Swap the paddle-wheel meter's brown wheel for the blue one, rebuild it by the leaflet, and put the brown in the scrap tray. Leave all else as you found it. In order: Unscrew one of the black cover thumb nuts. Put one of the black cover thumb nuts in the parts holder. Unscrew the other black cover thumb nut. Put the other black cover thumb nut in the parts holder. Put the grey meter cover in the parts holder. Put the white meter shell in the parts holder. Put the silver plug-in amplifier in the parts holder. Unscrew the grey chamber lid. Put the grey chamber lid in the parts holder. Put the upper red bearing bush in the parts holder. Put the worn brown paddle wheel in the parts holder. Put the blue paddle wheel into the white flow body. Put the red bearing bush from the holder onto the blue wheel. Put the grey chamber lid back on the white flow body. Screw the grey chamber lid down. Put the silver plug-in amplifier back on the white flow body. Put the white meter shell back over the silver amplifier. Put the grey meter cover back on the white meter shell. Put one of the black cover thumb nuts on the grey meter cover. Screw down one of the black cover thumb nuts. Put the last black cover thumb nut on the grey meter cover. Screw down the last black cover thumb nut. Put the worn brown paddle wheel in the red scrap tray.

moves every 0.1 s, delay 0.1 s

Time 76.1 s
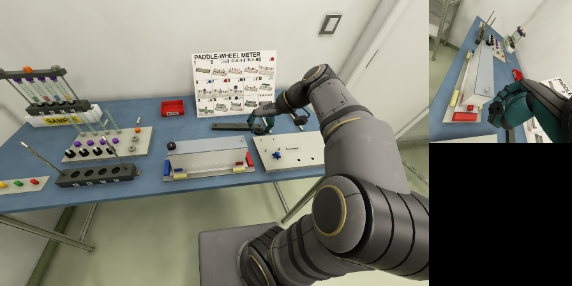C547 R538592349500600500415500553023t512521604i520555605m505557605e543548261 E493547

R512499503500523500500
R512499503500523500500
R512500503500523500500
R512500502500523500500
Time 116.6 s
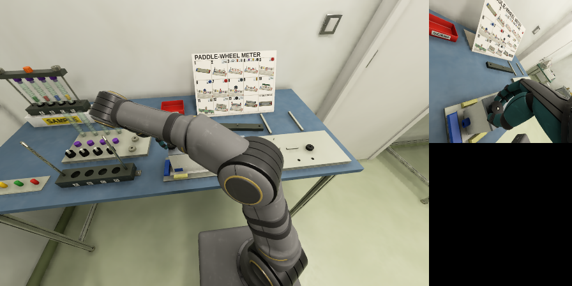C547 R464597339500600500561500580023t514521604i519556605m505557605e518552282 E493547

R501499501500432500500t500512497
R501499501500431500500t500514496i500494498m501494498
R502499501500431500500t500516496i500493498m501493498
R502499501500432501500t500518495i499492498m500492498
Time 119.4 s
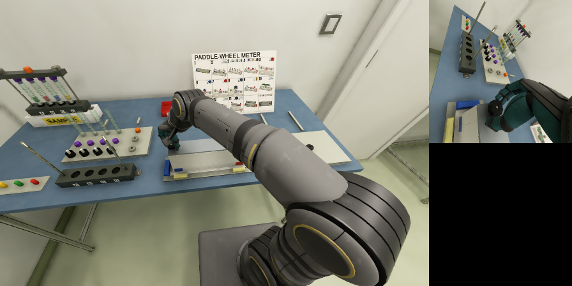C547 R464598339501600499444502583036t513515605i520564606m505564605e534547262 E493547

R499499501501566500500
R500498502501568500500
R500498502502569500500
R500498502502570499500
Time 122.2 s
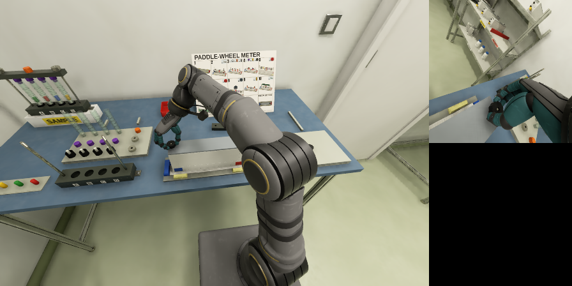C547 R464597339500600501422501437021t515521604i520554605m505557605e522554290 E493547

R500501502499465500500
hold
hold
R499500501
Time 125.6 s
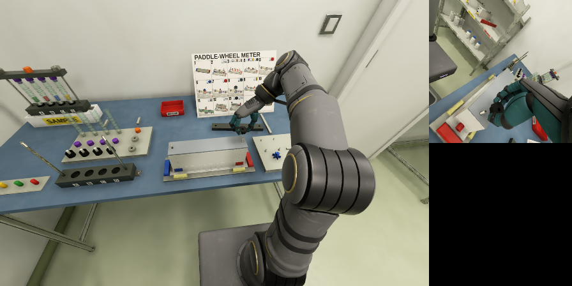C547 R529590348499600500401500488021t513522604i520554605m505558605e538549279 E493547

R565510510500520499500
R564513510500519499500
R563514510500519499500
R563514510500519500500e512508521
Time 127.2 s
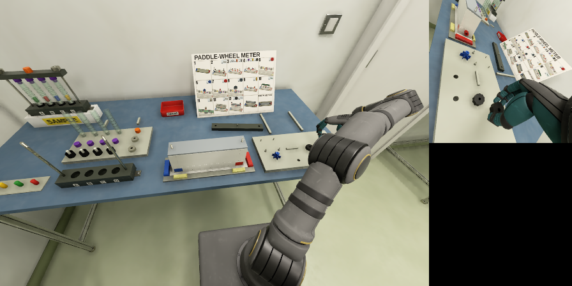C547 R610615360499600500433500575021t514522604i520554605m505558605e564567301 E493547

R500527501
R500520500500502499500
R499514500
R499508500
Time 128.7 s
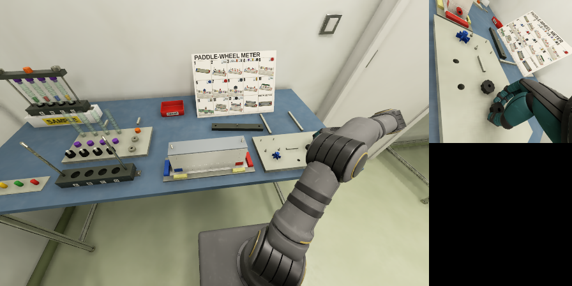C547 R610624360500600500438500578021t514522604i520554605m505558605e563567302 E493547

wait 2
Rt500514496i499495498m500492497
Rt500505499i500498499m500497499
Rt500499500i500501500m500501500
Rt500499500i500501500m500501500
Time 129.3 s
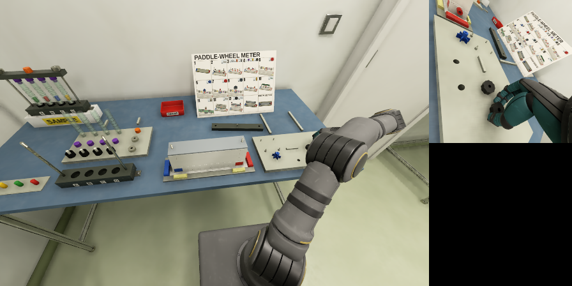C547 R610624360500600500438500578025t513520605i520555605m505559605e563567302 E493547

Rt500498500i500502500m500502500
Rt500498500i500503500m500502500
Rt500495500i500508500m500506500
Rt500494500i500509500m500507500
Rm500504500
Ri500503500m500501500
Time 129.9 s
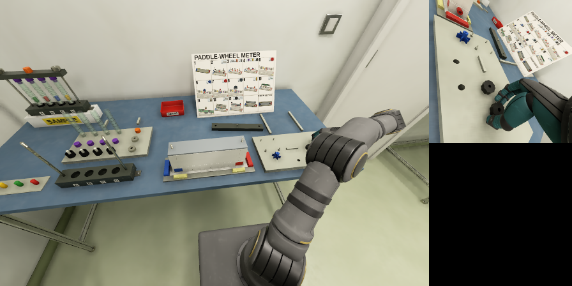C547 R610624360500600500438500578036t513516605i520563605m505565605e563567302 E493547

R500498500500501500500m500499500
R500490500500503500500
R499479500500505500500t499498500i500502500m500502500
R494466500500508500500t499492500i500508500m500508500e487489493
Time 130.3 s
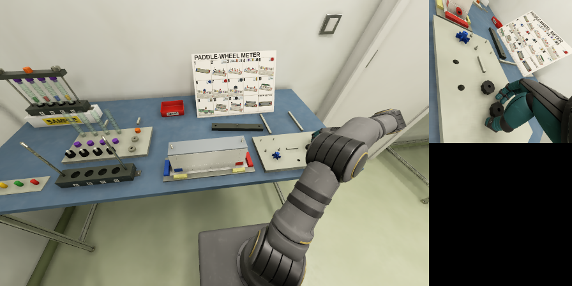C547 R610623360500600500439500579038t513514605i520565605m505565605e562566301 E493547

R485458500500510500500t500487500i500513500m500513500e480482489
R468459500500510500500t500485500i500515500m500514500
R452463499500509500500
R440469498500508500500
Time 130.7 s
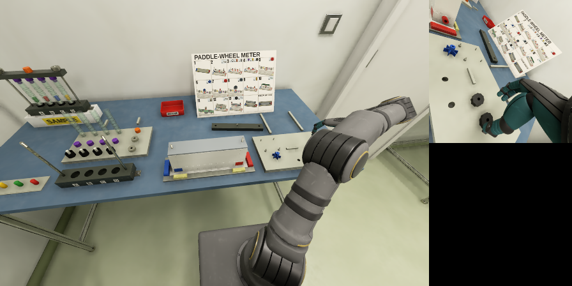C547 R601608360500600500449500586068t513499605i520580605m505580606e553558295 E493547

R435472497500508501500
R435473498500509501500m500501500
R435474498500509501500
R435474498500508500500
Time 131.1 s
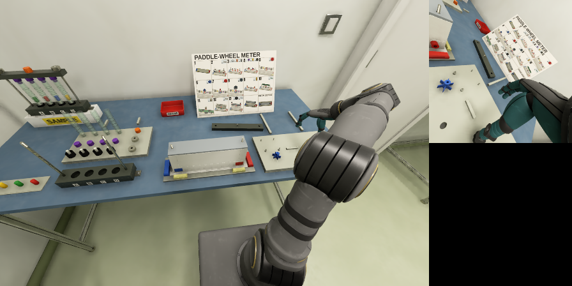C547 R582600360500600500457500590072t513497605i520582605m505581605e542549278 E493547

R434475497500508500500
R434478495500508500500
R433482493500508501500
R433487490500507501500
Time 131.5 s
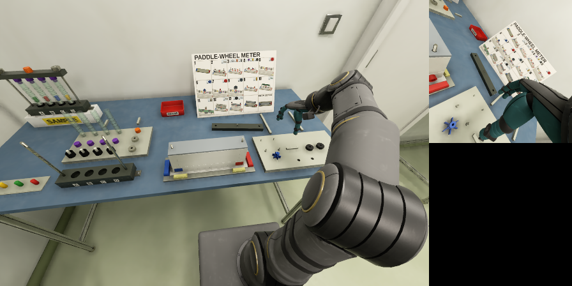C547 R560592358501600500467500594072t513497605i520582605m505581605e539547262 E493547

R433491488499507501500
R433495485499506500500
R432498484499506500500
R432499483500506500500
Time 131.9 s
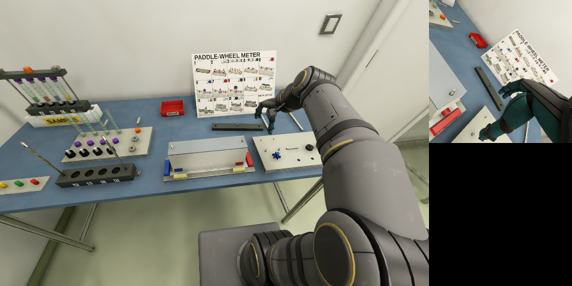C547 R537589354501600500474500597072t513497605i520582605m505581605e538548251 E493547

R433500483500507501500
R433500483500507501500
R433501483500506501500
R435506483500506501500
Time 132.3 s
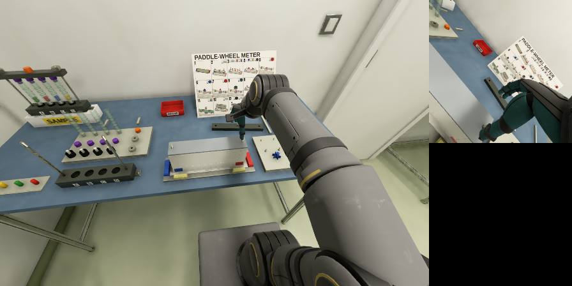C547 R513589348501600500482500598072t513497605i520582605m505581605e535550246 E493547

R440512484500506501500
R458522489
R477529495
R493529499
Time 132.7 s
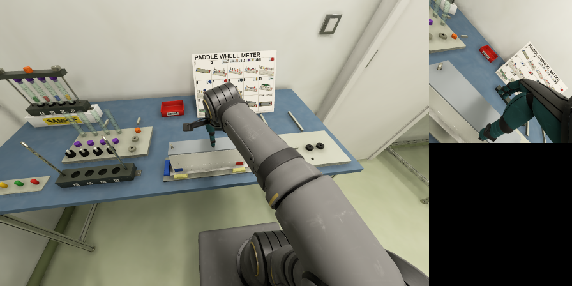C547 R495593343501600500488500599072t513497605i520582605m505581605e533550246 E493547

R499523500
R501515500
R501509501
hold
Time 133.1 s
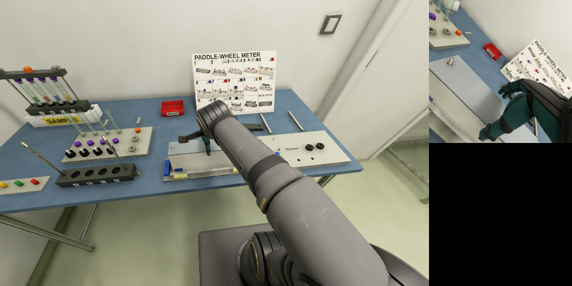C547 R494601343500600500488500599072t513497605i520582605m505581605e533550246 E493547

hold
hold
Rt500502500i500497500m500498500
Rt500505500i500495500m500495500
hold
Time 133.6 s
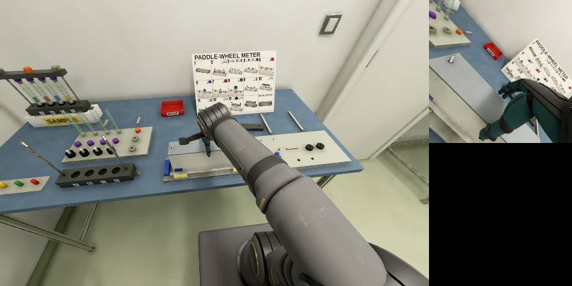C547 R494602343500600500488500599066t513500605i520578605m505579605e533550246 E493547

Rt500504500i500495500m500495500
Rt500504500i500495500m500495500
Rt500504500i500495500m500495500
Rt500504500i500495500m500495500
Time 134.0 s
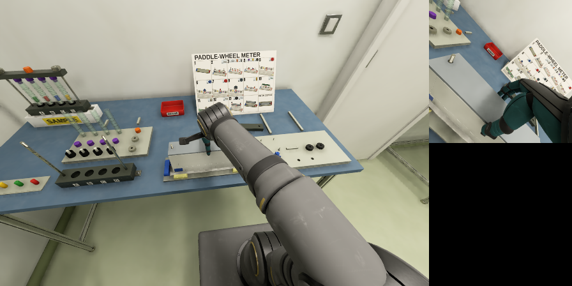C547 R494602343500600500488500599057t513503605i520573605m505574605e533550246 E493547

Rt500499500i500495500m500495500
Rt499500500i500499500m500499500
Rt500508500i499497500m500497499
Rt501517499i499494500m500495499
Rt501522498i499491499m500492498
hold
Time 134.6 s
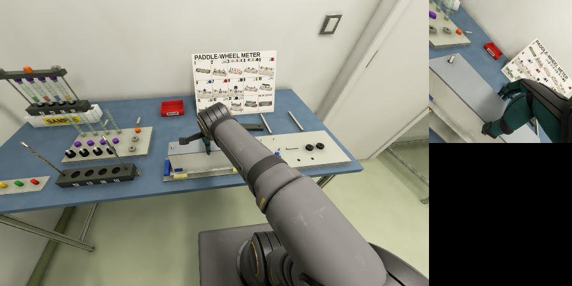C547 R494602343500600500488500599053t513506605i520571605m505571605e533550246 E493547

Rt501521498i499489499m500489498
hold
hold
hold
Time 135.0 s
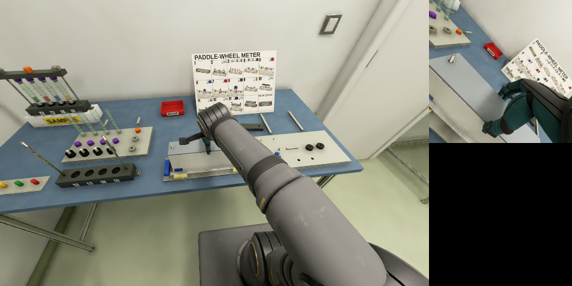C547 R494602343500600500488500599053t513505605i520571605m505571605e533550246 E493547

R501500501
hold
hold
R501497501
R501495501
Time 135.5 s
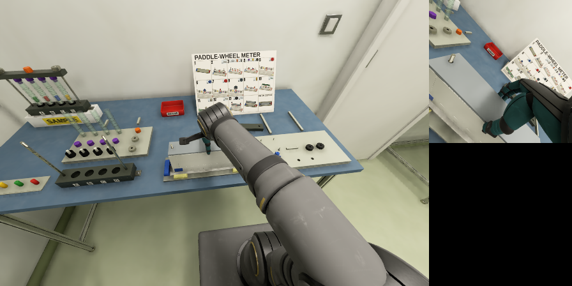C547 R494601343500600500488500599053t513505605i520571605m505571605e533550246 E493547

R501491501
R501488501
R501483501
R501479501
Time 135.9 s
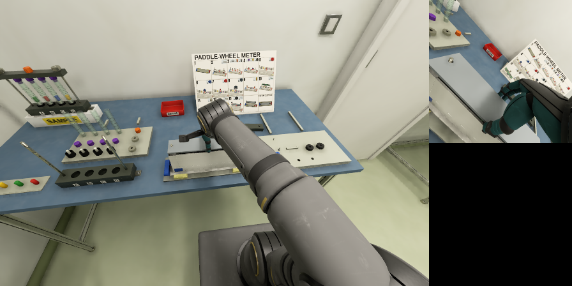C547 R494598343500600500488500599053t513505605i520571605m505571605e533550246 E493547

R500477501
R500477501
R500479501
R502483501
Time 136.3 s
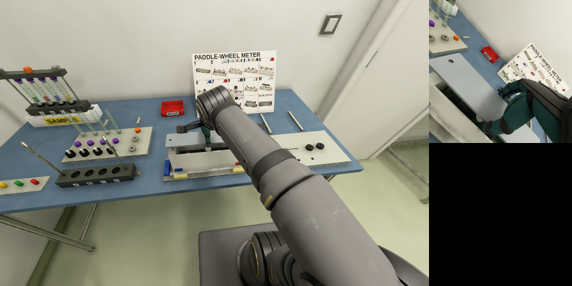C547 R494591343500600500488500599053t513505605i520571605m505571605e533550246 E493547

R509489504
R517495508
R529498513
R539500517
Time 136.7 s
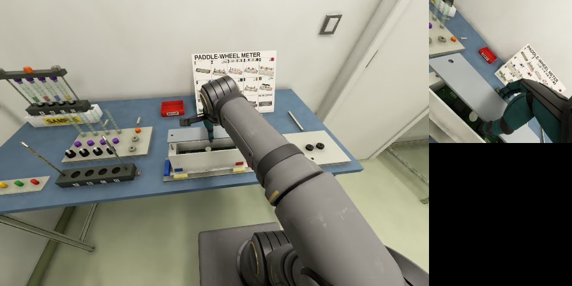C547 R498588345500600500488500599053t513505605i520571605m505571605e534549247 E493547

R550501521
R557501525
R561501527
R562500527
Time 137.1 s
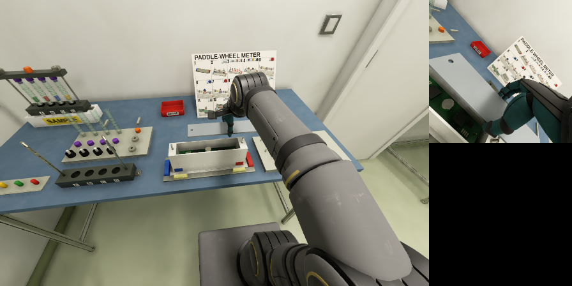C547 R516588352500600500488500599053t513505605i520571605m505571605e535549250 E493547

R562501526
R562501526
R562501527
R562500527
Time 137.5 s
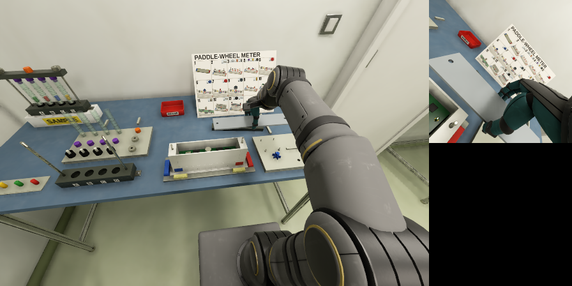C547 R540589362500600500488500599053t513505605i520571605m505571605e536547258 E493547

R562501527
R561501527
R560504529
R557508532
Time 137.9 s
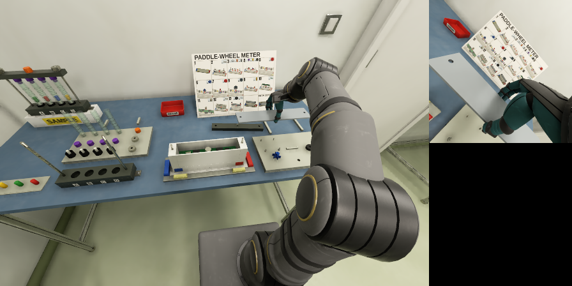C547 R558589370500600500488500599053t513505605i520571605m505571605e538548271 E493547

R552515537
R545522542
R536529546
R528535548
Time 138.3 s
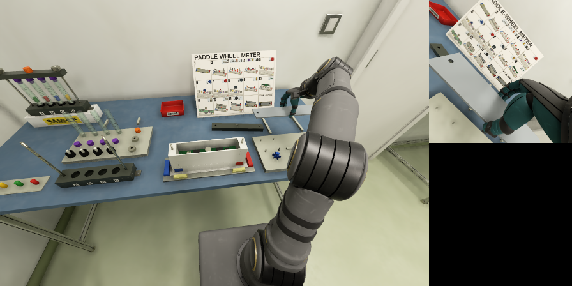C547 R574595384500600500488500599053t513505605i520571605m505571605e543553290 E493547

R521538549
R518540550
R517540551
R516540550
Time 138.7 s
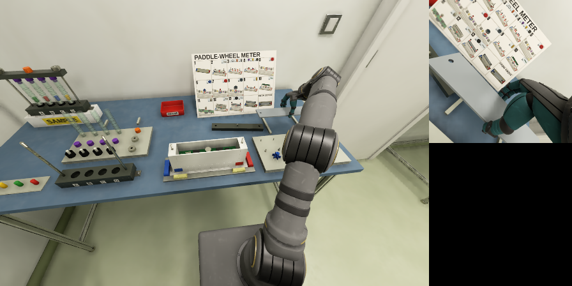C547 R582609400500600499488501599053t513505605i520571605m505571605e549565307 E493547

R514538543
R510535534t500521498i500490500m499490499
R506531521
R503526512
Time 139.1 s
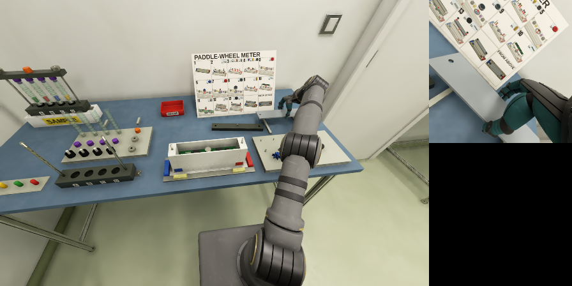C547 R586621413500600499488501599053t512506605i520571605m505571605e556582318 E493547

R500519505
R500513502
R499508500
R500504500
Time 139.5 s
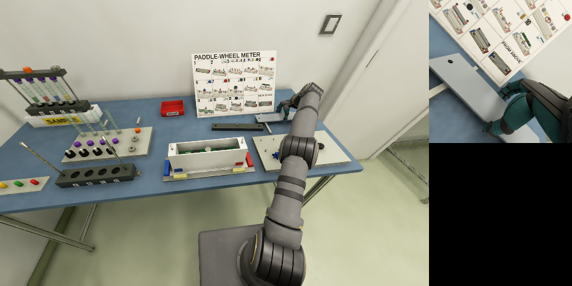C547 R586627414500600500488500599053t512506605i520571606m505571606e556584319 E493547

hold
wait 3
R500500499
hold
Rt502521498i500490499
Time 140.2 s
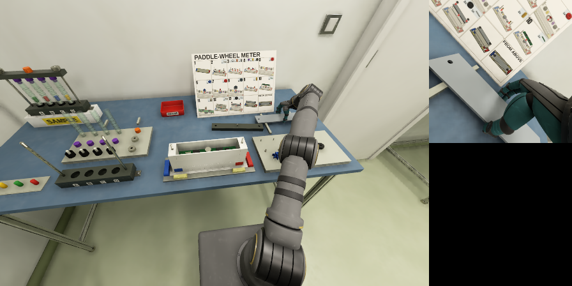C547 R586628414500600500488500599053t512506605i520571606m505571606e556583319 E493547

R499499499
hold
hold
hold
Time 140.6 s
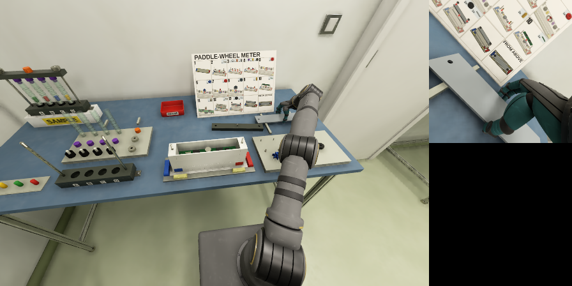C547 R586628414500600500488500599053t513505605i521571605m505571606e556583318 E493547

R500500500t501511500i500495500m500495500
Rt499500500i499500500m500499500
Rt500499500i500501500m500501500
Rt500499500i500502500m500502500
Rt500499500i501502500m500502500
Rt500498500i500503500m500503500
Rt500492500i500509500m500509500
Rt500493500
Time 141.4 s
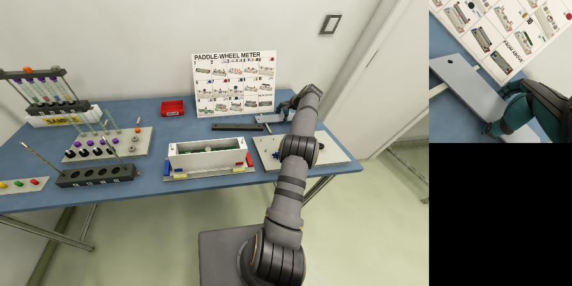C547 R586628414500600500488500599062t512501605i521576606m505576606e556583318 E493547

Rt500496500
Ri499502500
R501496500
R501489500
R500479497
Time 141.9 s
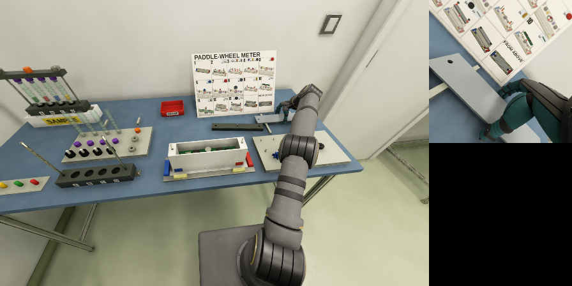C547 R586627414500600500488500599073t512497605i520582606m505582606e556583319 E493547

R497471493
R494465483
R489463469
R485461457
